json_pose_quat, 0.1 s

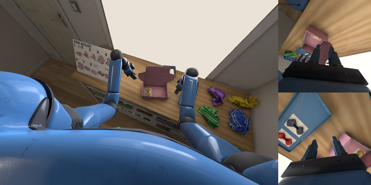R 562 -204 95, -1 1 -100, -78 63 1, 51. L 546 168 192, 12 -40 -91, 87 49 -9, 30. Camera 93 16 824, 45 11 -88, 24 -97 0
{"right": {"position": [0.562, -0.204, 0.095], "rotation": [0.001, 0.431, -0.902, -0.004], "gripper": 0.051}, "left": {"position": [0.546, 0.168, 0.192], "rotation": [0.156, 0.486, 0.848, -0.145], "gripper": 0.030}}

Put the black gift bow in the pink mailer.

{"right": {"position": [0.567, -0.229, 0.090], "rotation": [0.002, 0.488, -0.873, -0.002], "gripper": 0.055}}
